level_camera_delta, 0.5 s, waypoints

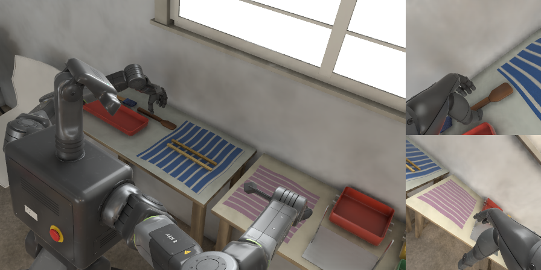R 276 817 612, 0 100 0, 58 0 82, 96, tips 15 -12 123, 21 106 124, 4 106 125, -13 107 122, -28 104 102. L -132 912 1255, 0 100 0, -58 0 -81, 49, tips 15 -17 125, 21 -82 126, 5 -80 125, -12 -80 122, -28 -80 109. Base. Camera 1757, 4 64 77, 100 -7 0

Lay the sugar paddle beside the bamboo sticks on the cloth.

R500500500 L499520501500500500483t500490498i500511499m499509499r500508500l500507500 B500500500
